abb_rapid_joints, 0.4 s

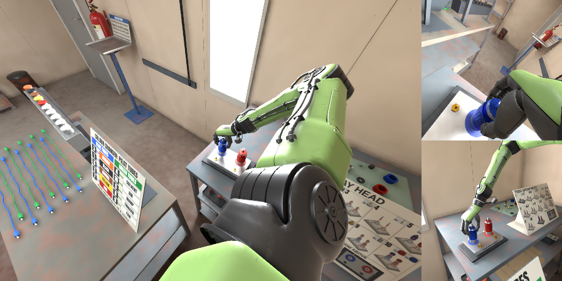R joints -53 92 92 1 89, 369 -506 939, 0 1 -100, 100 6 0, 37, tips 14 18 124, 24 70 125, 6 71 125, -10 41 57. Torso joints 836. Base. Head -52 50. Camera 97 -61 1587, 40 -51 -77, -79 -61 0
MoveAbsJ [-53.2,91.7,91.8,0.8,89.3], vmax, fine, tool0;
g_MoveTo 37.2;
Set_thumb [14.0,18.5,124.4];
Set_index [24.0,70.3,125.3];
Set_middle [5.8,71.0,124.7];
Set_ring [-9.7,41.5,57.0];
Set_torso [836.3];
Set_base [0.0,0.0,0.0];
Set_head [-52.1,50.0];

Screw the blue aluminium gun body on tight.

MoveAbsJ [-54.4,92.7,98.0,-15.0,101.1], vmax, fine, tool0;
g_MoveTo 22.4;
Set_thumb [15.9,35.0,120.8];
Set_index [23.0,62.9,123.5];
Set_middle [6.0,64.1,123.1];
Set_ring [-10.7,42.3,56.3];
